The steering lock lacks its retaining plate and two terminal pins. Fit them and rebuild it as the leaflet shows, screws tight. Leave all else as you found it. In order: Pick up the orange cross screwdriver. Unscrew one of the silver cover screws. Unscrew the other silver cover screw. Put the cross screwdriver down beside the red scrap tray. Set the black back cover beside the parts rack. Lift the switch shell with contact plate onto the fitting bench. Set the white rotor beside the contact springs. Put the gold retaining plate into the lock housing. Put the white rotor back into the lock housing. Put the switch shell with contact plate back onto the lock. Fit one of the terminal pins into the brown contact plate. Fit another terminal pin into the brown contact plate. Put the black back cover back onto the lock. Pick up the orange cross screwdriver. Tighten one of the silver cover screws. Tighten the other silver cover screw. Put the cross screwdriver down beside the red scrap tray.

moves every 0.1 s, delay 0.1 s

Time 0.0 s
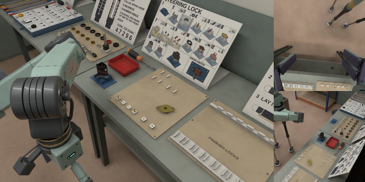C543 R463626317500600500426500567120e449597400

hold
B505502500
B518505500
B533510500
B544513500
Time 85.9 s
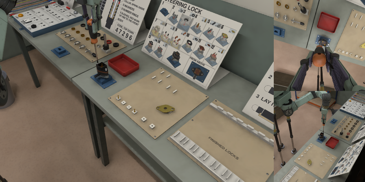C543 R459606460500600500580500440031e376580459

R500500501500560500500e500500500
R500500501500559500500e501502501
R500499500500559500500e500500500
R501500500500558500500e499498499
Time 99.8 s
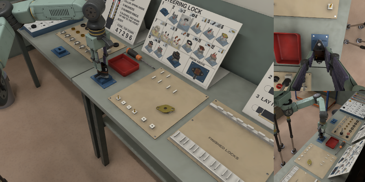C543 R465648455500600500428500430031e375600465

hold
hold
R500498500
R500496500
R500494500
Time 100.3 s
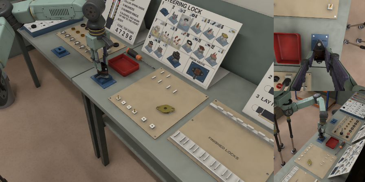C543 R465647455501600500428500430031e375600465

R500495500
R500497500
hold
hold
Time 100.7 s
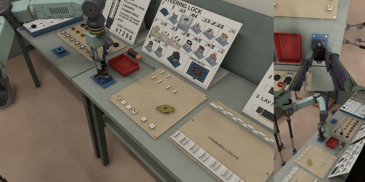C543 R465646455500600500428500430031e376599465

R500494500
R502488500
R508483500
R516485499
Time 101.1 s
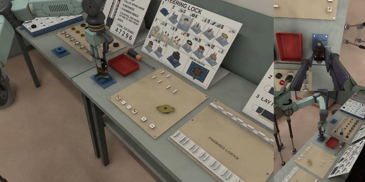C543 R465642455501600500428500430031e376597465

R532496499
R547508499500501500500
R554515499
R555515499501502500500
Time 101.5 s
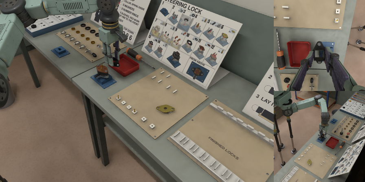C543 R481642454500600499428499431031e389595465

R555515499
R555515499501501499500
R555516499501501498500
R553516499501502498500
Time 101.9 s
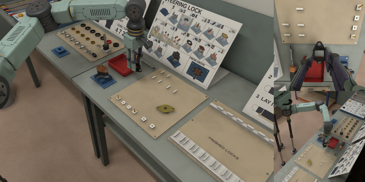C543 R504648453499600500426499432031e413598462

R551516499
R546518499
R529522499501501499500
R512524500
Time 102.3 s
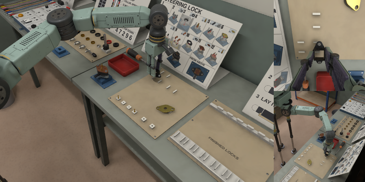C543 R525655452500600500425500434031e433602454

R502519501
R500510501
R500505500
hold
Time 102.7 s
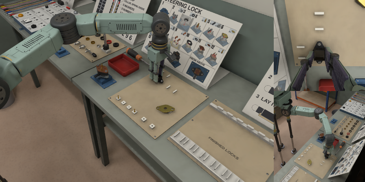C543 R526662453501600500425501434031e435606453

hold
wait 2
R500501500500500500515
R500501500500500500510
hold
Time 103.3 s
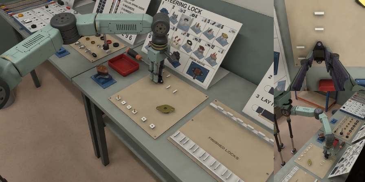C543 R526662453501600500425501434032e435606453

hold
R500496500
R500491500
R496483500500500500512
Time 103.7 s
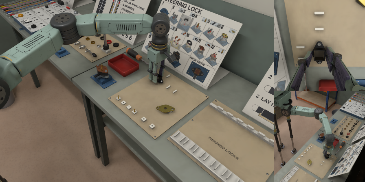C543 R526662453501600500425501434041e435606453

R490476500
R477476501500499500500
R461484501
R451490501499499501500
